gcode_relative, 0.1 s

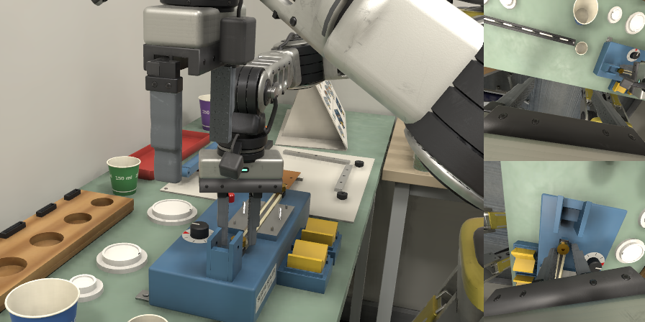R 339 147 906, 0 0 -100, 92 40 0, 29. L 302 394 1112, 0 0 -100, 0 -100 0, 110. Base. Camera 122 837 1261, 28 -90 -32, -95 -31 4

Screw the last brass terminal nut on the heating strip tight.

T1 G91 G1 X0.3 Y0.1 Z-0.1 A0.0 B0.0 C5.6 S28.8
